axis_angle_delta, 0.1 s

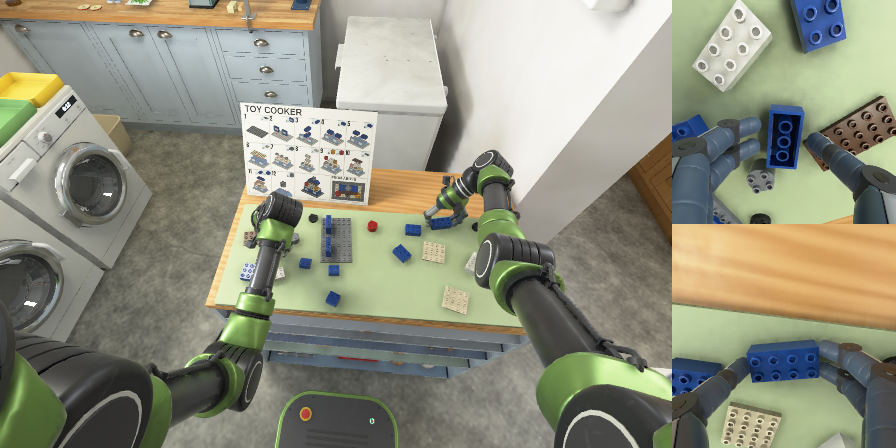R 684 -276 34, 0 0 -100, 23 -97 0, 61, tips 0 -39 145, 12 38 146, -12 38 146. L 543 228 45, 0 0 -100, 49 87 0, 43, tips 0 30 146, 12 -30 146, -12 -30 147. Base. Camera 106 6 829, 56 5 -83, 9 -100 0

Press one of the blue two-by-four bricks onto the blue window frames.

right position: 0.0 0.0 -0.1; gripper: 5.8; thumb: 0.0 0.2 0.0; index: 0.0 -0.2 0.0; middle: 0.0 -0.2 0.0
left position: 0.0 0.0 -0.8; rotation: -0.81 -0.39 0.44 0.1; gripper: 4.3; thumb: 0.0 0.0 0.0; index: 0.0 0.0 0.0; middle: 0.0 0.0 0.0
base: 0.0 0.0 0.0
